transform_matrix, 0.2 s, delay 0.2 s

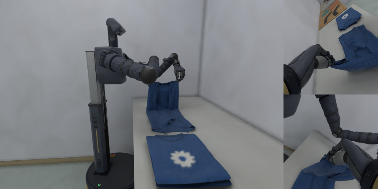R 333 47 271, -3 23 -97, -11 97 23, 0, tips 15 39 125, 21 50 126, 6 51 126, -13 47 122, -28 49 109. L 563 87 273, 1 -4 -100, -35 94 -4, 0, tips 15 -43 125, 22 -54 126, 2 -49 125, -12 -46 122, -28 -49 109. Base. Camera 378 -1178 447, -9 97 -23, 100 9 -2
right matrix: -0.993 -0.113 -0.027 0.333 -0.116 0.966 0.232 0.047 0.000 0.233 -0.972 0.271; gripper: 0.000; thumb: 0.015 0.039 0.125; index: 0.021 0.050 0.126; middle: 0.006 0.051 0.126; ring: -0.013 0.047 0.122; little: -0.028 0.049 0.109
left matrix: -0.937 -0.349 0.013 0.563 -0.350 0.936 -0.036 0.087 0.000 -0.038 -0.999 0.273; gripper: 0.000; thumb: 0.015 -0.043 0.125; index: 0.022 -0.054 0.126; middle: 0.002 -0.049 0.125; ring: -0.012 -0.046 0.122; little: -0.028 -0.049 0.109
base: 0.000 0.000 0.000

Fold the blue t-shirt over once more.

right matrix: -0.993 -0.112 -0.027 0.332 -0.116 0.966 0.232 0.049 0.000 0.234 -0.972 0.272; thumb: 0.021 0.080 0.103; index: 0.019 0.029 0.115; middle: 0.005 0.038 0.119
left matrix: -0.937 -0.350 0.014 0.562 -0.350 0.936 -0.036 0.091 0.000 -0.039 -0.999 0.272; thumb: 0.020 -0.083 0.103; index: 0.019 -0.030 0.115; middle: 0.005 -0.038 0.119; ring: -0.012 -0.047 0.122
base: 0.000 0.000 -0.007
